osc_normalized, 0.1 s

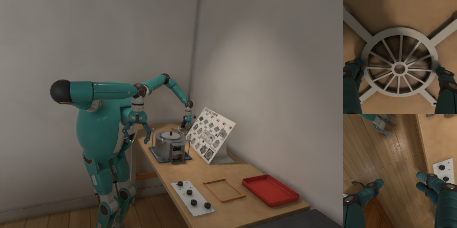R 380 -257 226, 1 0 -100, 84 55 1, 66, tips 0 -42 145, 12 41 146, -12 41 146. L 284 605 15, 1 0 -100, 78 -62 1, 126, tips 0 80 142, 12 -78 144, -12 -78 144. Base. Camera 938 -1030 615, -43 87 -25, 88 46 8

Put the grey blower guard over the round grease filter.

[0.000, 0.000, 0.000, 0.000, 0.000, 0.000, -0.05, 0.000, 0.000, 0.000, 0.000, 0.000, 0.000, 0.000, 0.000, 0.000, 0.000, 0.001, 0.035, 0.000, 0.000, 0.000, -1.00, 0.000, 0.022, -0.006, 0.000, -0.015, -0.006, 0.000, -0.016, -0.006, 0.000, 0.000, 0.000]
